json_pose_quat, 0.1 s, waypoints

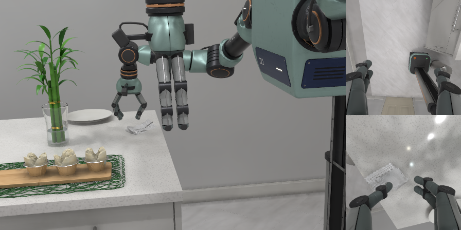R 464 -586 987, 5 -17 -98, 98 -19 8, 45, tips 0 -32 145, 12 30 147, -12 30 147. L 411 361 1234, 0 0 -100, 0 -100 0, 126, tips 0 75 145, 12 -74 147, -12 -74 147. Camera 485 1097 1415, -10 -96 -25, -99 12 -4
{"right": {"position": [0.464, -0.586, 0.987], "rotation": [0.082, 0.770, 0.632, -0.034], "gripper": 0.045, "thumb": [0.000, -0.032, 0.145], "index": [0.012, 0.030, 0.147], "middle": [-0.012, 0.030, 0.147]}, "left": {"position": [0.411, 0.361, 1.234], "rotation": [0.000, -1.000, 0.000, 0.001], "gripper": 0.126, "thumb": [0.000, 0.075, 0.145], "index": [0.012, -0.074, 0.147], "middle": [-0.012, -0.074, 0.147]}}

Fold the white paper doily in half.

{"right": {"position": [0.460, -0.607, 0.967], "rotation": [-0.001, 0.746, 0.666, -0.009], "gripper": 0.049, "thumb": [0.000, -0.033, 0.145], "index": [0.012, 0.032, 0.147], "middle": [-0.012, 0.032, 0.147]}, "left": {"position": [0.412, 0.361, 1.234]}}
